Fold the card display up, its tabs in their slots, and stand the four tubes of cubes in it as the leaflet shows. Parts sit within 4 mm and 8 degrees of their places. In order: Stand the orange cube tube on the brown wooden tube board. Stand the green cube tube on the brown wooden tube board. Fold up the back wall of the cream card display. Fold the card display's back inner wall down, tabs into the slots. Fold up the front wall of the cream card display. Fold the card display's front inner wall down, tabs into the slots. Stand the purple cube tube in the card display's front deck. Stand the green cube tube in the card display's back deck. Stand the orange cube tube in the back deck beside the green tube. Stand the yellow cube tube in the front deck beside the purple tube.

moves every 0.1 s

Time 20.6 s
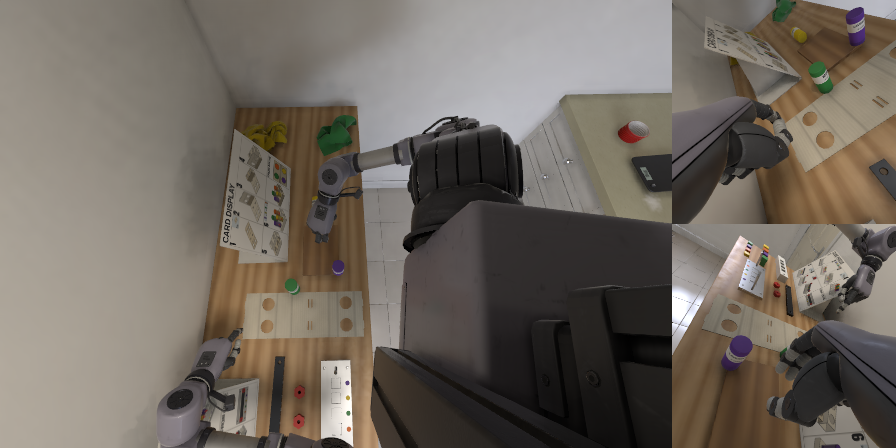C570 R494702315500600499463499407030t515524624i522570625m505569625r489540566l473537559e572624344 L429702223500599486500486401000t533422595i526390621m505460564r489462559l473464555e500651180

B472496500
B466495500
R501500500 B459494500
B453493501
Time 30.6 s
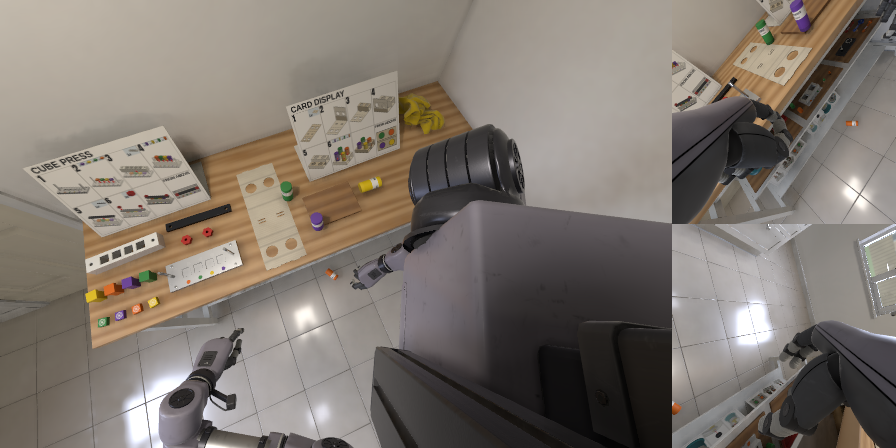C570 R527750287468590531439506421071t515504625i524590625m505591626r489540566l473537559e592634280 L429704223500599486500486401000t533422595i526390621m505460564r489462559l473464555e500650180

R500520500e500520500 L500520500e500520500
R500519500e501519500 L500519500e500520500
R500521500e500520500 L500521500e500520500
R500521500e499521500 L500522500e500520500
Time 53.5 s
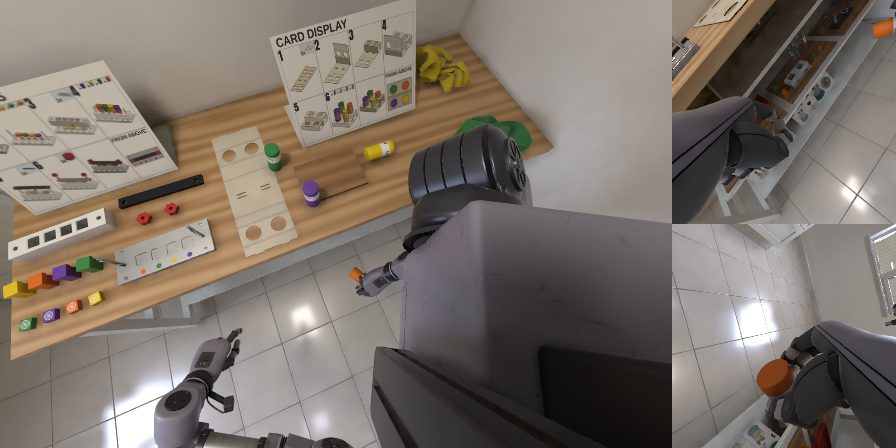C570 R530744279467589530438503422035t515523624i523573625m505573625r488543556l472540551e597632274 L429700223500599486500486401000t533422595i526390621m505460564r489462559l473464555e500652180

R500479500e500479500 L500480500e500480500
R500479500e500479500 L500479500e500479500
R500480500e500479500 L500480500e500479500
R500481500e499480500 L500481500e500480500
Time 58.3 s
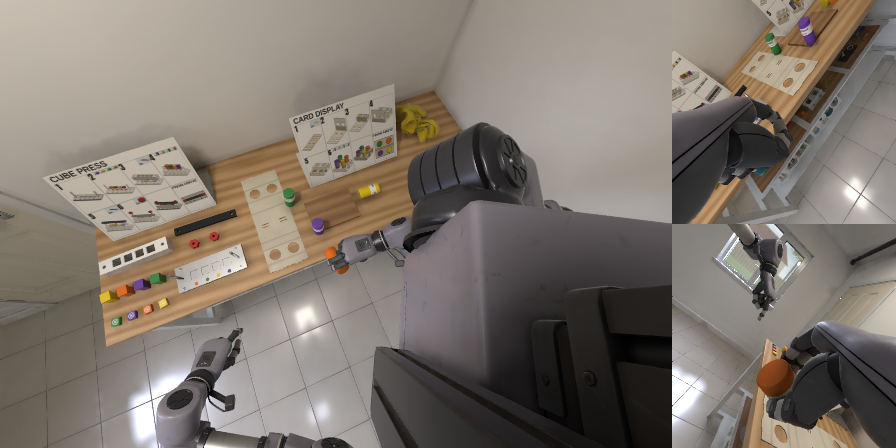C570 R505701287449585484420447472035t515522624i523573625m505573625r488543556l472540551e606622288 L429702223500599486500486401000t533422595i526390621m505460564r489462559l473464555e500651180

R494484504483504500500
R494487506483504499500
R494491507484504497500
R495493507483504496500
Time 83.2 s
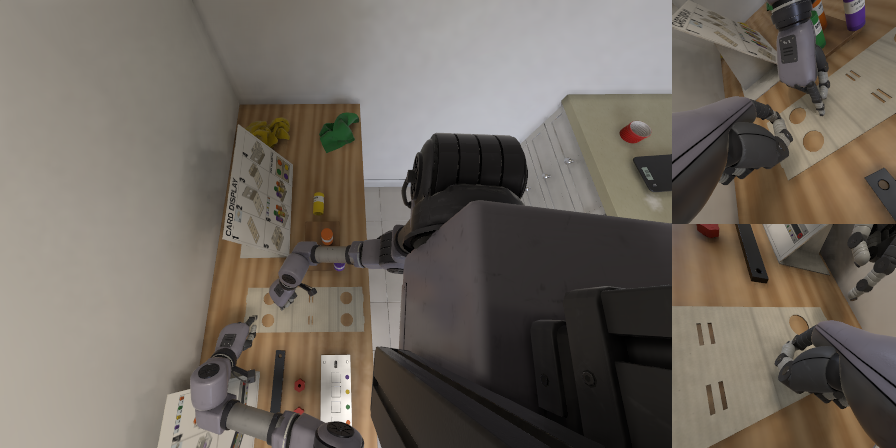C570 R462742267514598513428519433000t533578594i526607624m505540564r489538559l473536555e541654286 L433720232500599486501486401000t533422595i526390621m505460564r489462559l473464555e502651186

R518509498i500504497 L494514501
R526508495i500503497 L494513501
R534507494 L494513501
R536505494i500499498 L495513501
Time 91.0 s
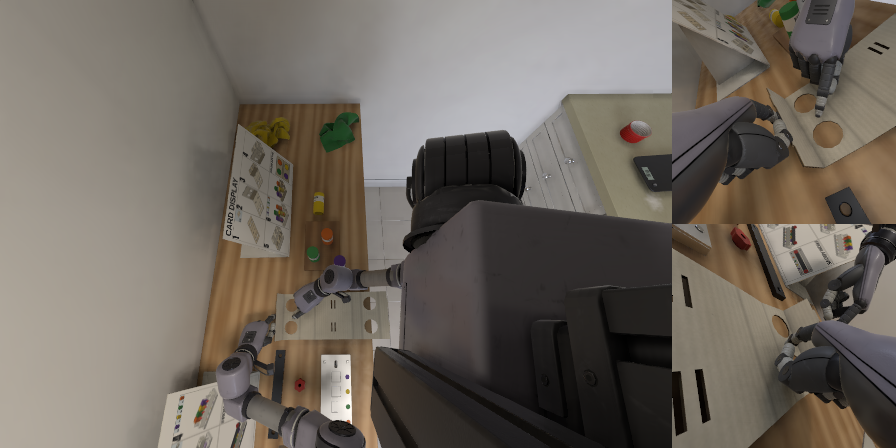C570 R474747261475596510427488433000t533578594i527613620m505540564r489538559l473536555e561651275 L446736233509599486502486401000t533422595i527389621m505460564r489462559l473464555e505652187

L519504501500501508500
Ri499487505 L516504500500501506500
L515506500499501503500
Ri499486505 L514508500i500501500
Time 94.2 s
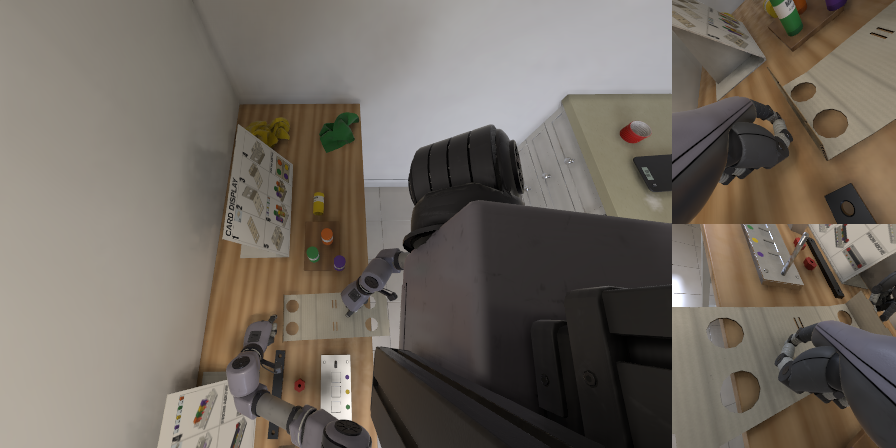C570 R522743263514598512429518432000t533578594i527613620m505540564r489538559l473536555e590638281 L445740233500599486502486401000t533422595i526391622m505460564r489462559l473464555e506652187

Ri499493503 L500500500
hold
Ri499493503
Ri499494502 L505503499
L511507497
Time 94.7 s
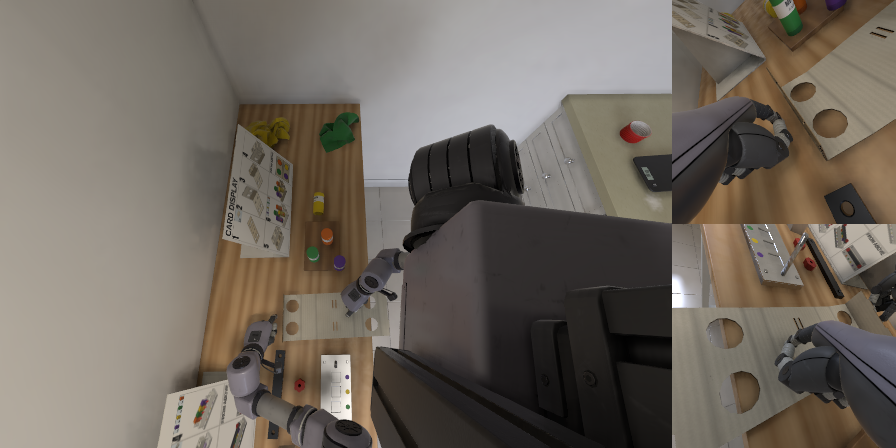C570 R522743263513598512429518432000t533578594i527612621m505540564r489538559l473536555e590638281 L446741233500599486502486401000t533422595i526391622m505460564r489462559l473464555e507652187

L514505497
Ri499492503 L511499498
Ri499491503 L510491500
L510485501
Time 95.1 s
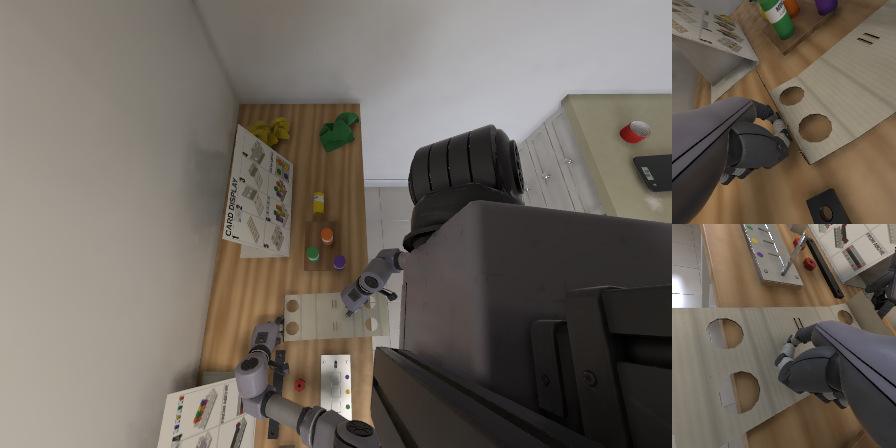C570 R522743263513598512428518432000t533578594i527612621m505540564r489538559l473536555e590638281 L451740232500599486502486401000t533422595i526391622m505460564r489462559l473464555e513653186

Ri499491503 L513482501
Ri499491503 L516482501i500499499
L519486501
Ri499491503 L522489500i500498499
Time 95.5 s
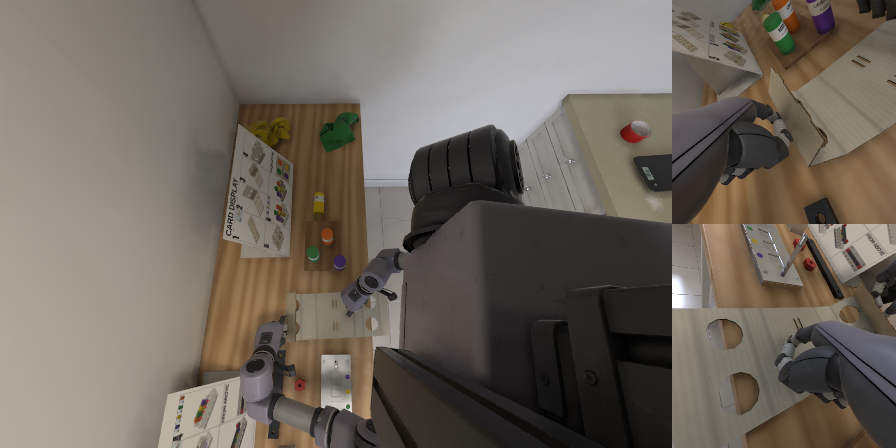C570 R522743262513598511429518432000t533578594i527611621m505540564r489538559l473536555e590638281 L456732232499599486503486401000t533422595i526391621m505460564r489462559l473464555e523654187

L525494500
Ri499491503 L526498502
Ri499490503 L517509502
L504523501
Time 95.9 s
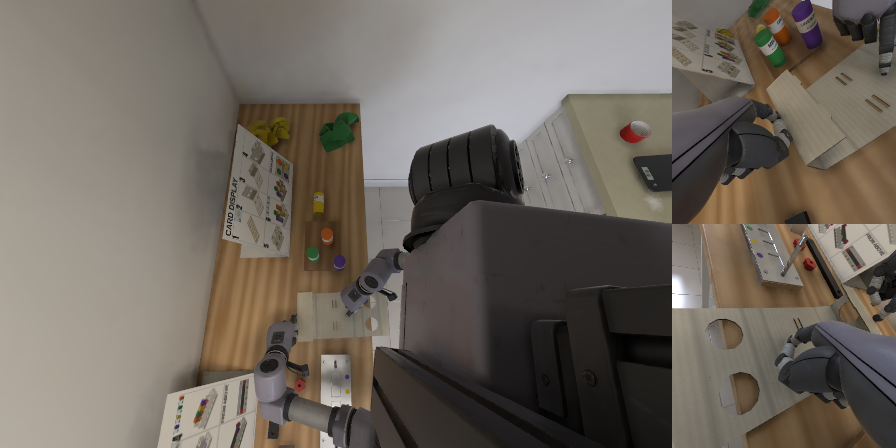C570 R522743262513598512428518432000t533578594i527611621m505540564r489538559l473536555e589638281 L465731233500599486503486401000t533422595i526390621m505460564r489462559l473464555e531653187

L496530500
L498531500
L502526500t500503505
Lt501504506
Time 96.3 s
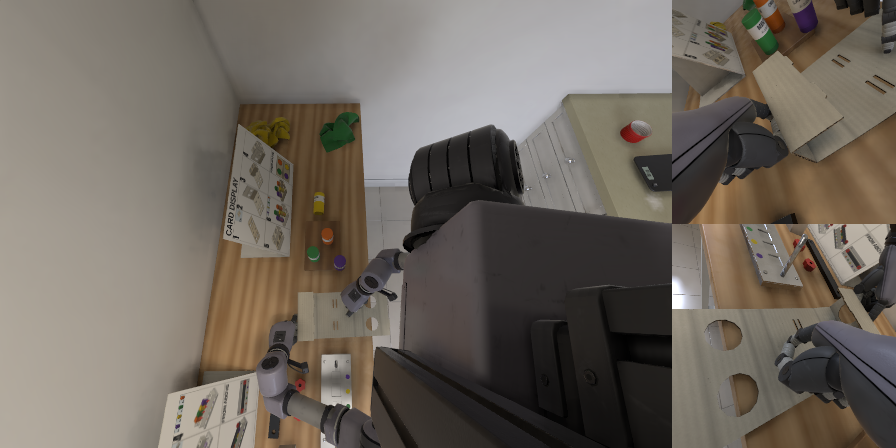C570 R522742262513598511429517432000t533578594i527611621m505540564r489538559l473536555e589638281 L464743233501599487502487401000t532420593i527389621m505460564r489462559l473464555e524654187

L500502500t501503504
hold
Ri499490503 Lt500502503
hold
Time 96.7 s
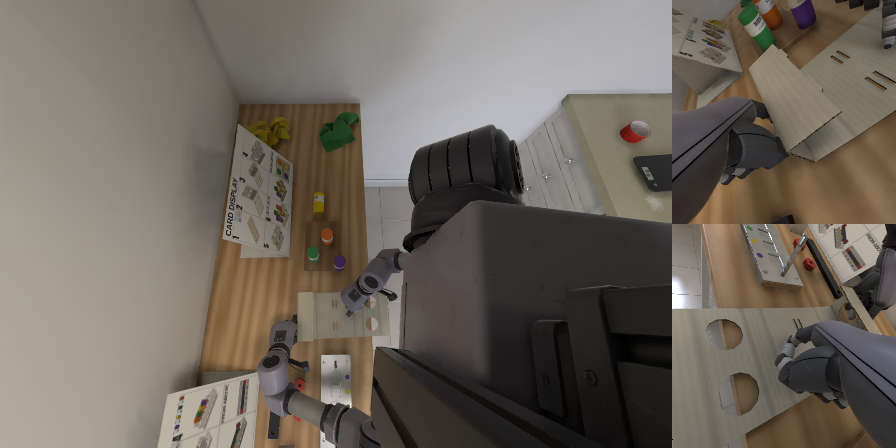C570 R522742262513598512429518432000t533578594i527611621m505540564r489538559l473536555e590638281 L464743233500599486502486401000t533423596i527389621m505460564r489462559l473464555e524654187

Lt500501501
L505501501t500501500
L509500501t500500499
L509498500
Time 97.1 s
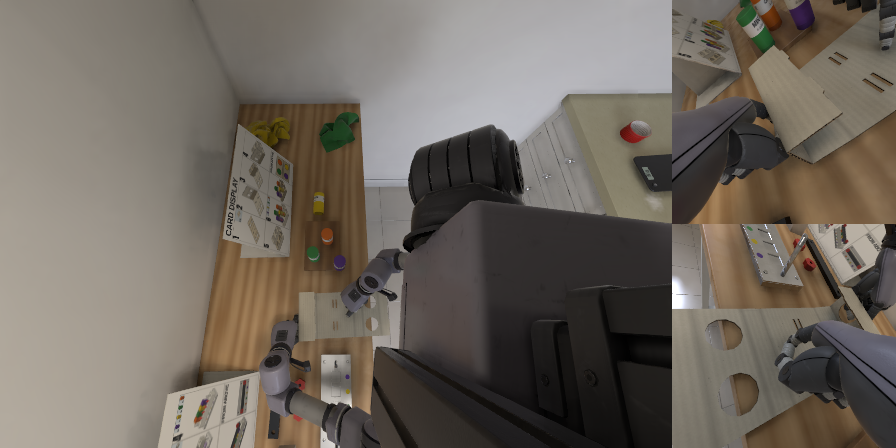C570 R522742262513598512429518432000t533578594i526610621m505540564r489538559l473536555e590638281 L465743233500599486502486401000t532423596i527389621m505460564r489462559l473464555e526654187

Ri499490504 L507495499t500500499
L507492500i500501501
L508490501t501500499
L508489500
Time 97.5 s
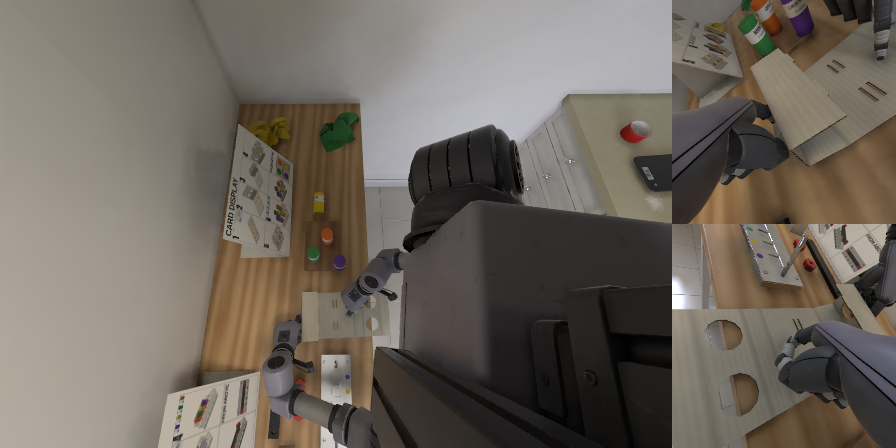C570 R522742262513598511429517432000t533578594i526610622m505540564r489538559l473536555e590638281 L467740233500599486503486401000t533423595i526390621m505460564r489462559l473464555e530654187

Ri499492503 L509488500t501499499
Ri499492502 L511489500
L513490500t500499500
L515491499
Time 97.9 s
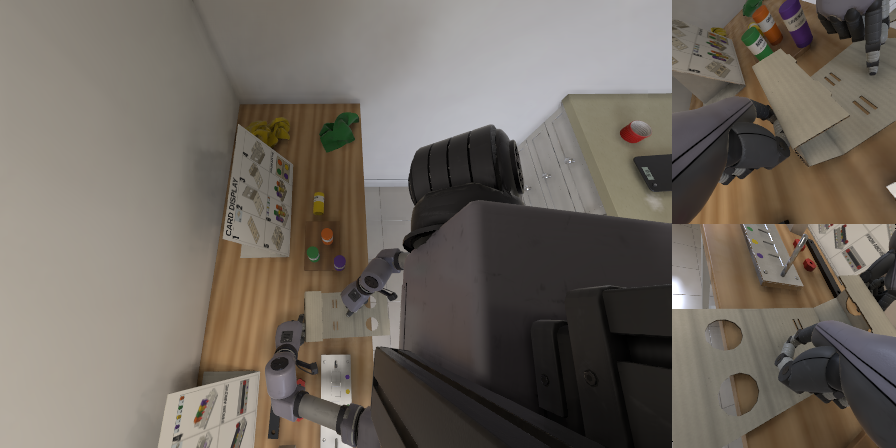C570 R522742262513598511429517432000t533578594i526610621m505540564r489538559l473536555e590638281 L471734233500599486503486401000t533422594i526390622m505460564r489462559l473464555e536653188

Ri499490503 L516492499
Ri499490503 L511495500
L506499500
hold
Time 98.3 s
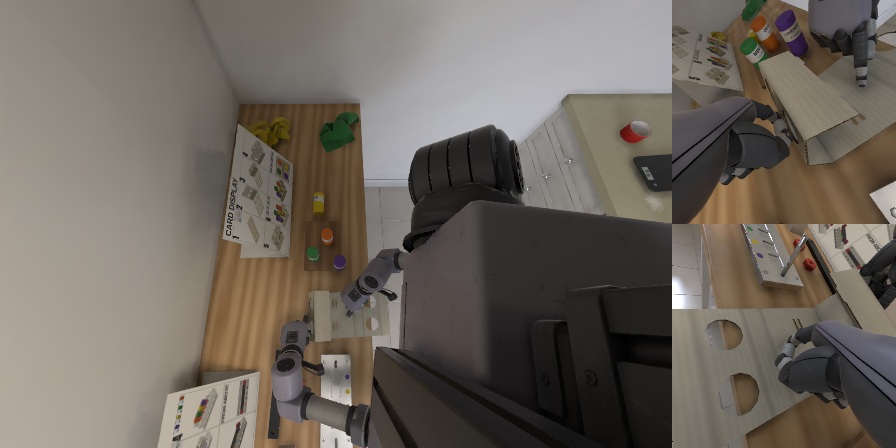C570 R522742262513598511429518432000t533578594i526610621m505540564r489538559l473536555e590638281 L475732233500599486503486401000t533422594i527389621m505460564r489462559l473464555e541652188

Li500500499
L501501500501500500500
L500499499506499500500i500501500
L500496498510499500500
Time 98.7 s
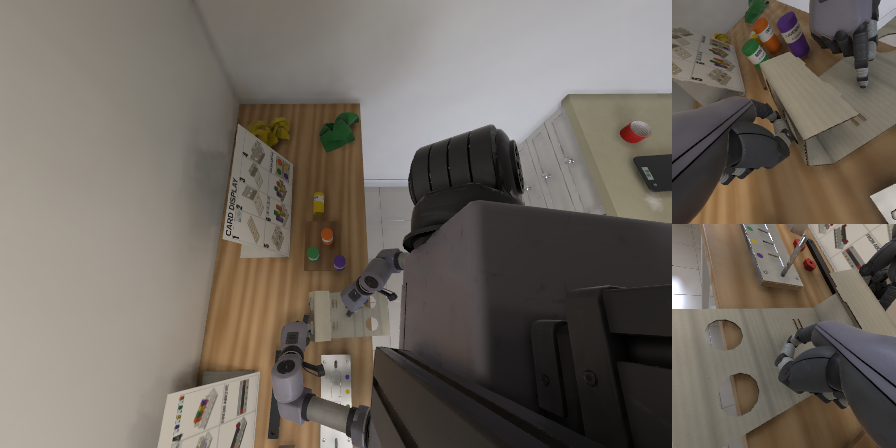C570 R522742262513598511429518432000t533578594i526610621m505540564r489538559l473536555e590638281 L475732233500599490504490401000t533422594i526390621m505460564r489462559l473464555e541652187

L503491498507499500500i500502501
L508488499i500501500
L513492501501500500500
L516499501
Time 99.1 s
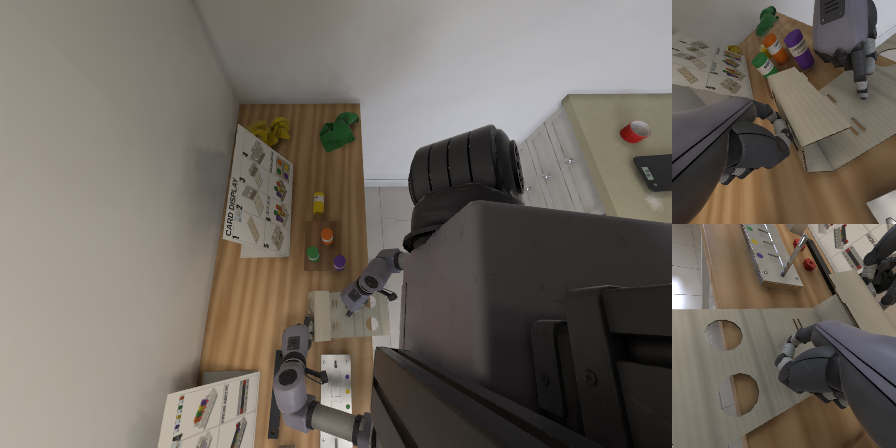C570 R522742262513598511429518432000t533578594i526610621m505540564r489538559l473536555e590638281 L477728233500600496505496400000t533422594i526392621m505460564r489462559l473464555e545651184

L516504501
L513506501i500501501
L512506500
L511505500i500500501
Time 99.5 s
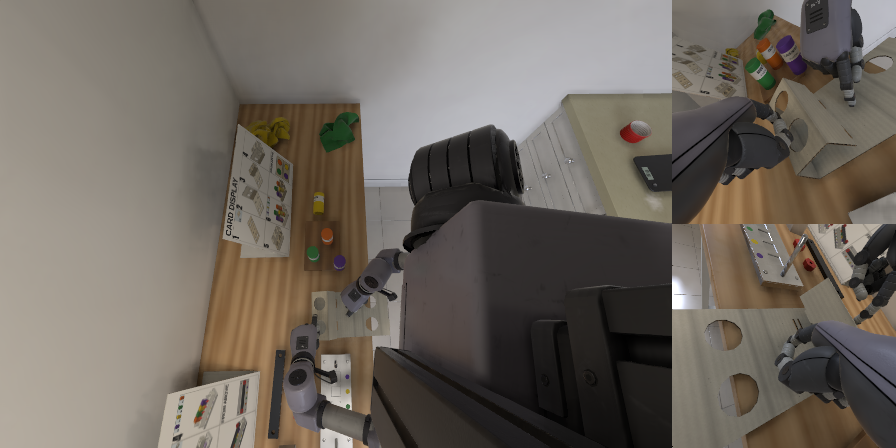C570 R522742262513598511429518432000t533578594i526610621m505540564r489538559l473536555e590638281 L483729233500600497506497400000t533422594i526392622m505460564r489462559l473464555e549650185

L509505500i500498500
L506505500
Ri499491503 L504504500i500498499
L502503501i500498499
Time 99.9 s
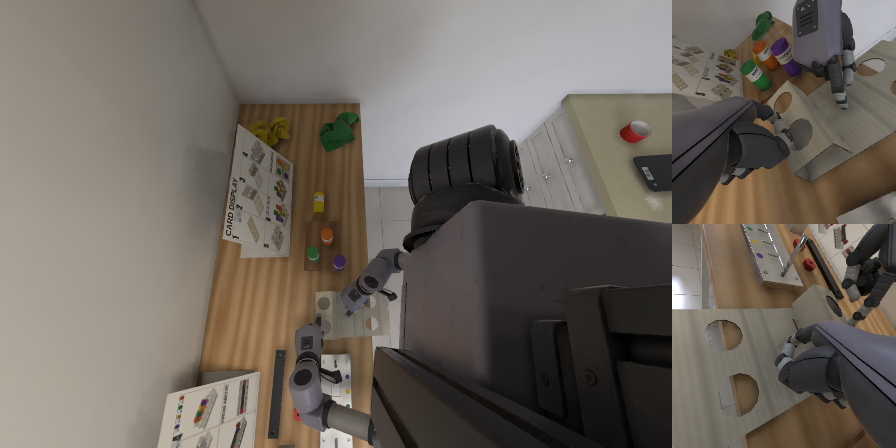C570 R522742262513598511428517432000t533578594i526610621m505540564r489538559l473536555e589638281 L486730233500600498505498400000t533422594i526390622m505460564r489462559l473464555e551649185

hold
L500502500i500499500
R502504502502499499500
R496498502498498503500
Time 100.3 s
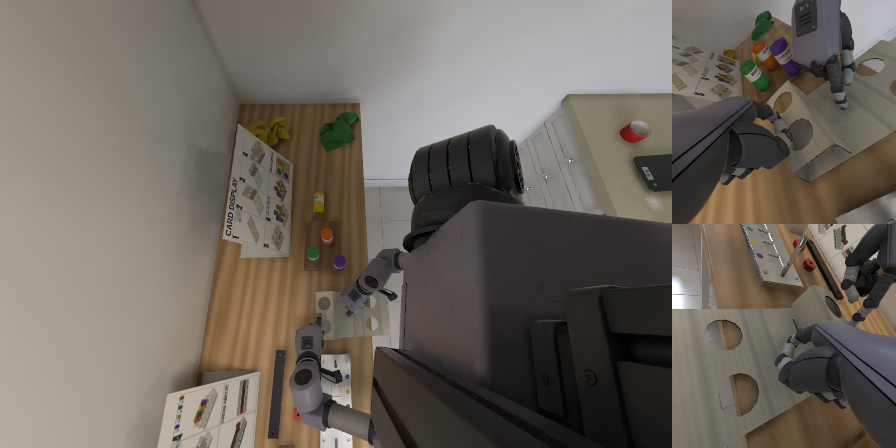C570 R522742262513599511429517432000t533578594i526609622m505540564r489538559l473536555e590638282 L486731233500600498505498400000t533422594i527388621m505460564r489462559l473464555e551649185

R489491502494497507500 L500501501i500499499
R482493502491498510500i500502499 L499501501
R480501503490500511500i501507498 Li500500499
R485508503491501509500i501508498 L499502500i500502501
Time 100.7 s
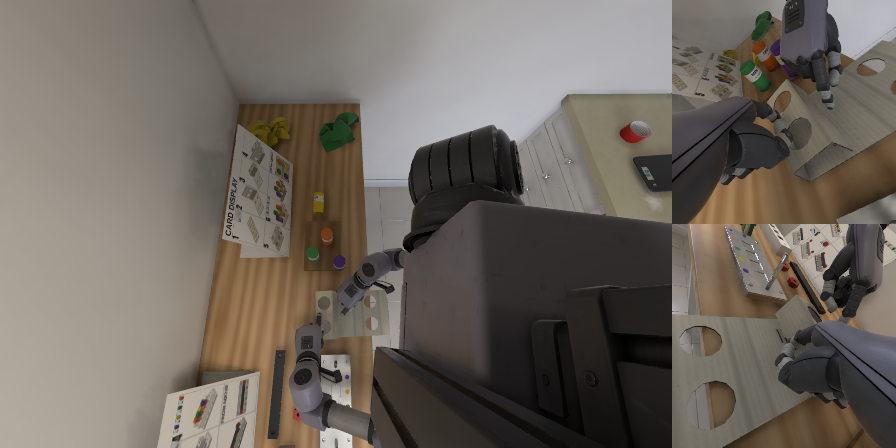C570 R514740263499600498429498429000t533578594i526605623m505540564r489538559l473536555e588639283 L486730233500600498505498400000t533422594i527387620m505460564r489462559l473464555e551649185

R491511501494500507500 Li500503501
R496509499498500504500i500502499 L500503500
R498506499i500502499 L501504500i500503501
R498504500i500501499 L501506499
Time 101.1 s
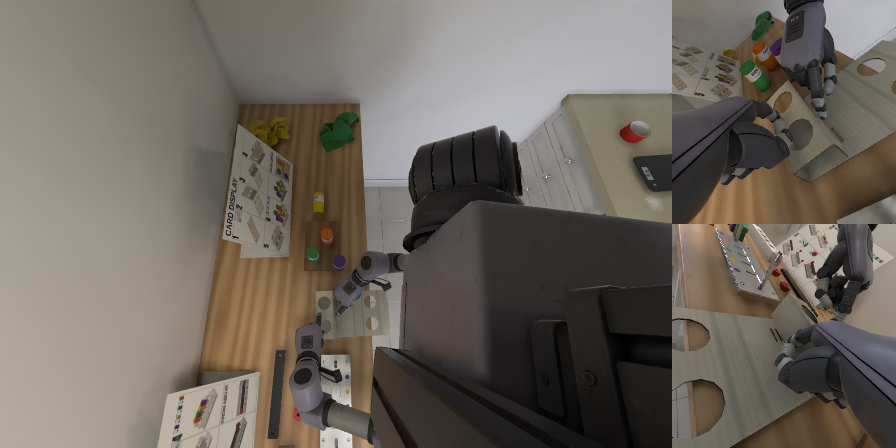C570 R512744263493599493430490430000t533578594i526610622m505540564r489538559l473536555e584642283 L486731233500600498505498400000t533422594i527388620m505460564r489462559l473464555e551650185

R498503501500500500500 L502507498i500504502
R498502500 L501507498
R498502500 L502509498
Li499506502
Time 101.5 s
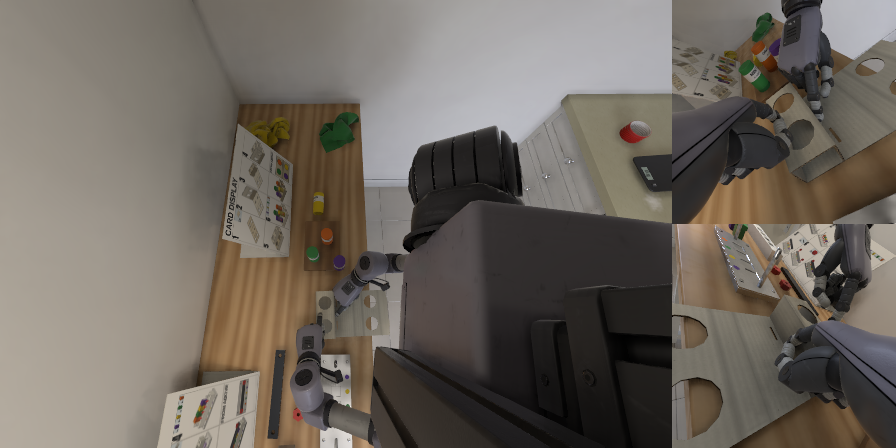C570 R511745263493599492430489430000t533578594i526610621m505540564r489538559l473536555e582642283 L486732233500600499505499400000t533422594i527387620m505460564r489462559l473464555e551650184

hold
Li499508503
hold
R499499500501500499500 L500503499
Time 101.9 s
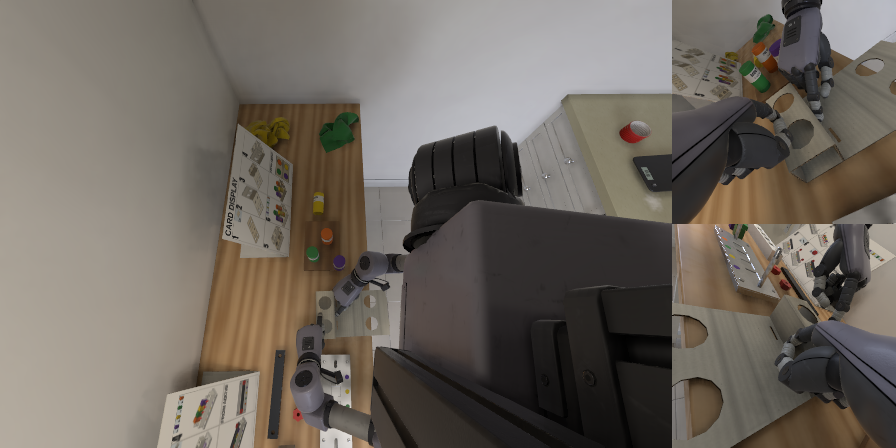C570 R511745263492599493430489430000t533578594i526610621m505540564r489538559l473536554e583642283 L486732233500600500505500400000t533422594i527387620m505460564r489462559l473464555e551650184

R501494500505500494500 L500488501i499509503
R504489499509500490500 L496472502i499510504
R507487499511500488500 L483472503498501500500i500501501
R506485498511500489500 L469483503499502500500i500497499
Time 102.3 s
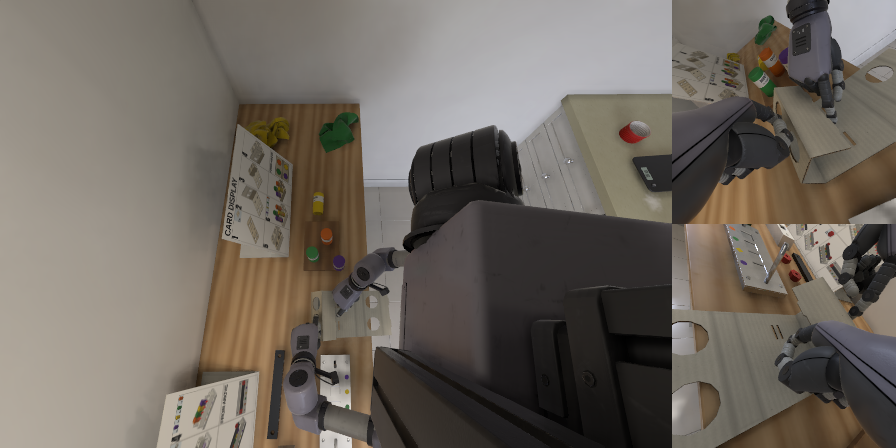C570 R513741263506600506430509429000t533578594i526610621m505540564r489538559l473536555e586641283 L482723234500600497504497400000t533422594i526395623m505460564r489462559l473464555e552649186

R505478499509501491500 L457491505500503500500i501495498
R506470499506501493500 L454496506501503500500
R505464500503500496500 L453498506501503500500
R501462500501500498500 L454498505501503500500
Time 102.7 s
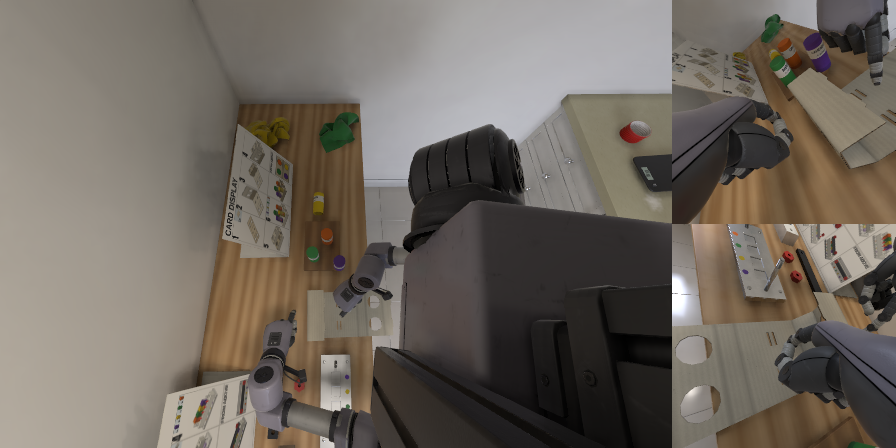C570 R516727263514598515430520431000t533578594i526610621m505540564r489538559l473536555e592636281 L462721236500600498499498400000t533422594i526390622m505460564r489462559l473464555e533653186

R485472498500499499500 L454497504501503500500
R467485494 L455497504501502500500
R456494492499498500500 L455497504501502501500
R454496492499498500500 L458498505501503501500
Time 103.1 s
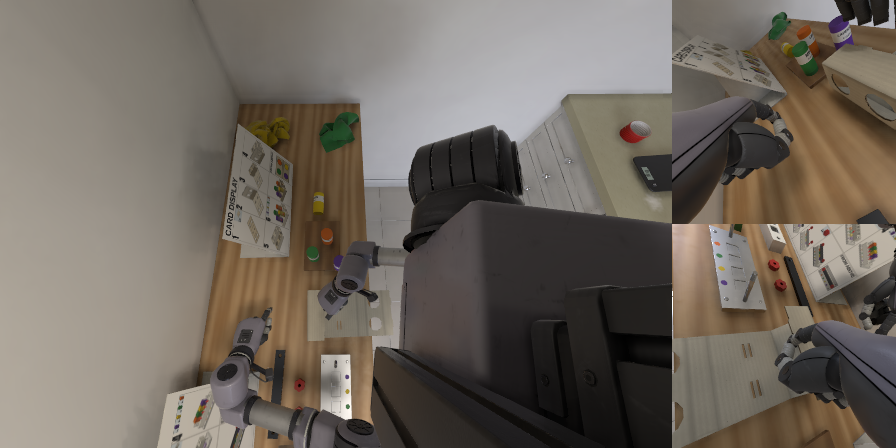C570 R502720260514598515432520429000t533578594i526610621m505540564r489538559l473536555e586640278 L443720238500600500495500400000t533422594i526390621m505460564r489462559l473464555e512653187

R452497492499498500500 L474499504
R451497491499498500500 L491499501
R453498491499498500500
R451499491
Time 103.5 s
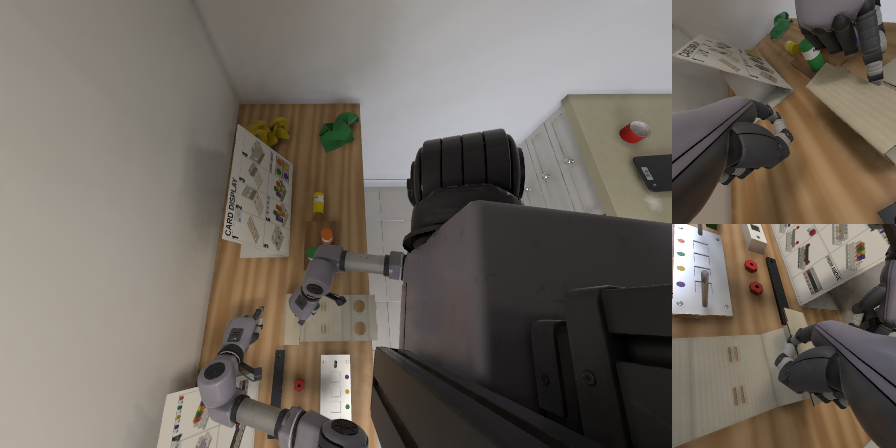C570 R480719257514598514434520427000t533578594i526610621m505540564r489538559l473536555e567649275 L438720239500600500494500400000t533422594i526390621m505460564r489462559l473464555e504651187

R451499490499498500500
R454498490
R470498493499499501500
R490499498
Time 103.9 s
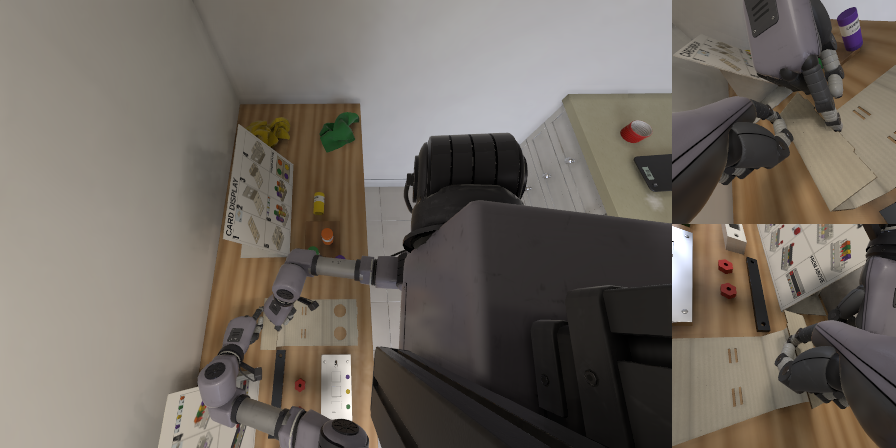C570 R464719253513598513436519426000t533578594i526610621m505540564r489538559l473536555e550653273 L438719239499600500495500400000t533422594i526390621m505460564r489462559l473464555e505652187

R501501500
hold
hold
hold
B498499500
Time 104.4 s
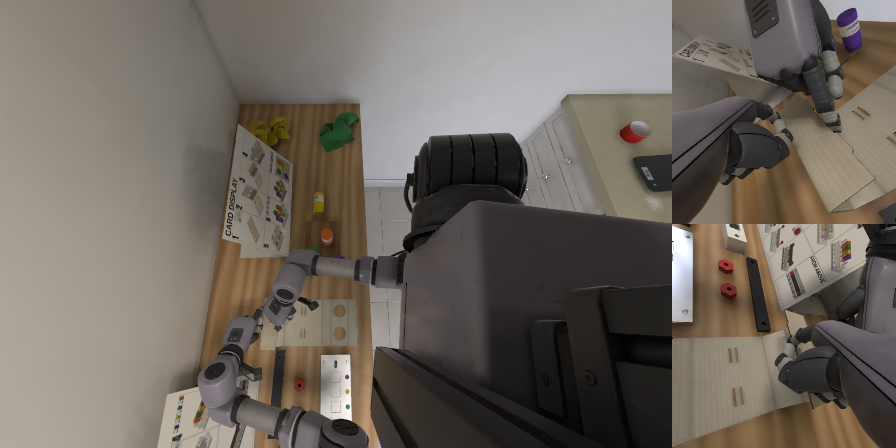C570 R465719253513598513435518426000t533578594i526610621m505540564r489538559l473536555e550652273 L438720239500600500495500400000t533422594i526390621m505460564r489462559l473464555e505651187

B497499500
B496499500
B495498500
B494498500
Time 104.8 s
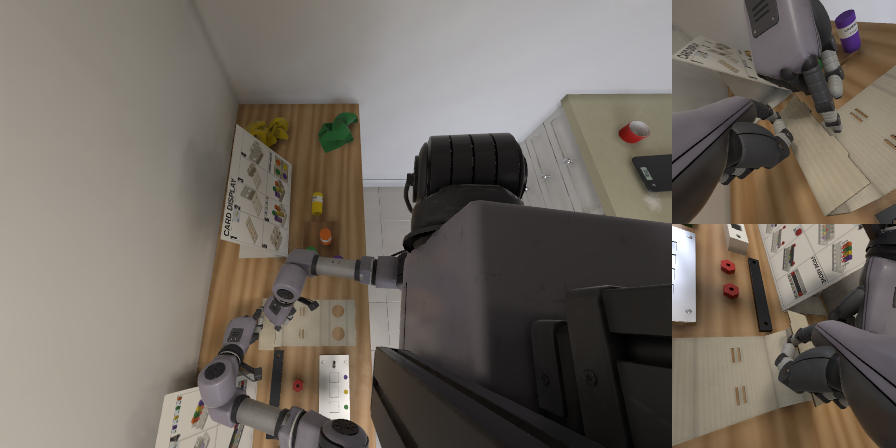C570 R464719253513598513435518426000t533578594i526610621m505540564r489538559l473536555e550652273 L438720239499600500495500400000t533422594i526390621m505460564r489462559l473464555e505651187

B493498500
B493497500
B492497500
R500500501 B491497500
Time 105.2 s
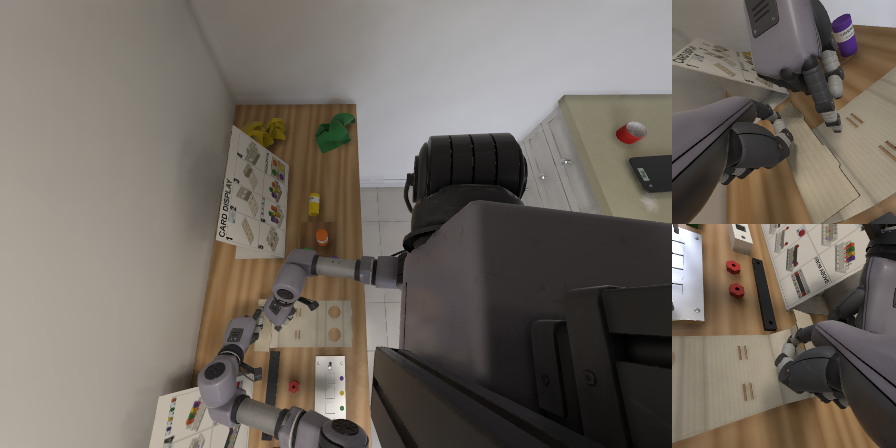C570 R465719253513598513435518426000t533578594i526610621m505540564r489538559l473536555e550653273 L438720239499600500495500400000t533422594i526390621m505460564r489462559l473464555e505651187

B491497500
B491496500
B490496500
B490496501
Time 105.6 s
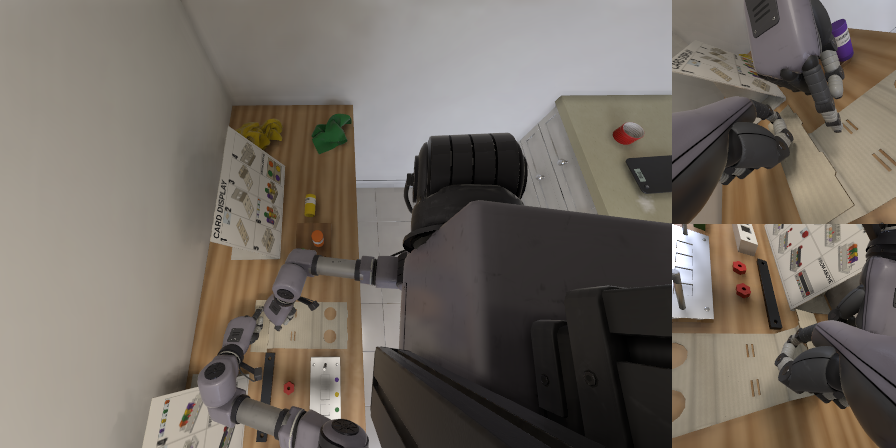C570 R465719253513598513435518426000t533578594i526610621m505540564r489538559l473536555e550653273 L438719239499600500495500400000t533422594i526390621m505460564r489462559l473464555e505651187

B490497501
Li500499500 B490497500
B490497500
B491497500
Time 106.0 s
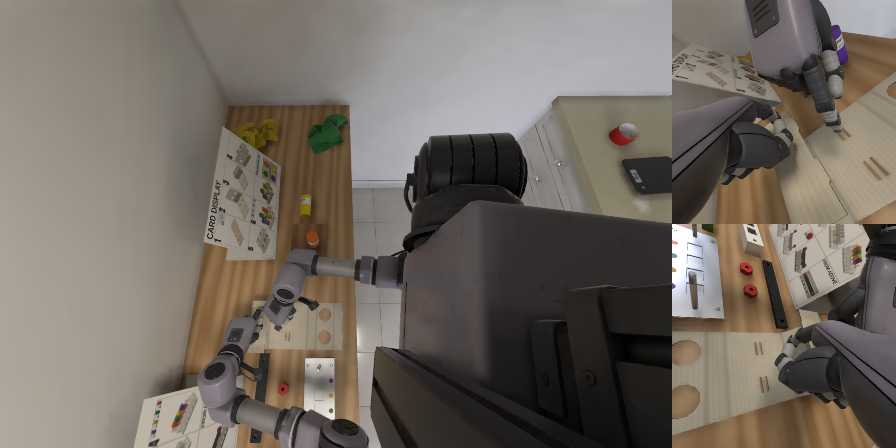C570 R465719253513598513435518426000t533578594i526610621m505540564r489538559l473536555e550652273 L438720239500600500495500400000t533422594i527389621m505460564r489462559l473464555e504651187

B492497500
Li500501500 B493497500
B493497500
B494498500
